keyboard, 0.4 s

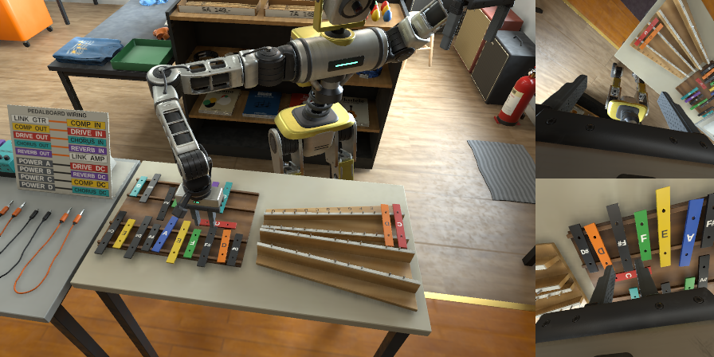R -174 748 591, 0 100 0, -99 0 16, 31. L 437 315 750, 0 100 0, -94 0 -34, 110. Base. Camera 852, 0 70 71, 100 0 0

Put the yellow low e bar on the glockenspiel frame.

R> a69 f35 s3
